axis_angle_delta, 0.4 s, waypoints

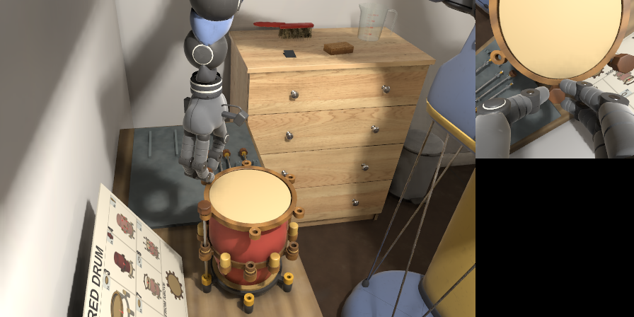R 797 1 272, 0 1 -100, 65 76 1, 16, tips 0 -20 176, 15 17 177, -15 20 178. Base. Camera 889 672 782, -19 -79 -58, -98 21 3

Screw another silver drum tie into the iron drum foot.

position: 0.0 0.2 0.0; rotation: -0.01 0.00 -1.00 29.6; gripper: 0.1; thumb: 0.0 0.9 -0.3; index: 0.0 -0.5 -0.2; middle: 0.0 -1.0 -0.4
base: 0.0 0.0 0.0
